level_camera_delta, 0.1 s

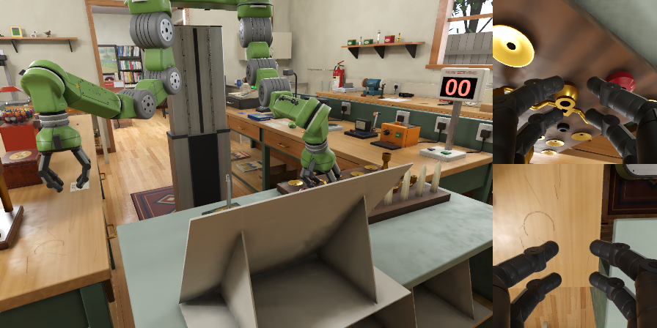R -461 291 712, 0 100 0, 89 0 45, 29, tips 18 -23 147, 18 22 147, -18 22 147, -18 -22 147. L 221 370 843, 23 91 35, -85 0 53, 21, tips 18 19 147, 18 -18 146, -18 -19 147, -18 19 147. Base. Camera 1321, -1 33 94, 100 2 0

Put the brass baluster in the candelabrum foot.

R500500500500500500501t500500499i500500500m500500500r500500500 L505499506500498500501t500501500i500499500m500501500r500501500 B500500500
